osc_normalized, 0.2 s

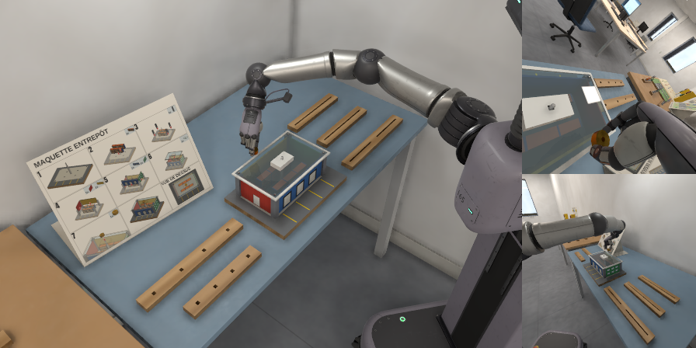R 528 -397 883, 0 0 -100, 45 89 0, 12, tips 13 22 104, 12 55 106, 5 38 53, -9 36 47. Base. Camera 697 658 1809, -13 -71 -69, -98 18 -1

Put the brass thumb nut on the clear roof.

[-0.076, 0.019, 0.020, -0.001, 0.000, 0.288, 1.00, 0.000, 0.000, 0.000, 0.000, 0.000, 0.000, 0.000, 0.000, 0.000, 0.000, 0.000, 0.000, 0.000, 0.000, 0.000]
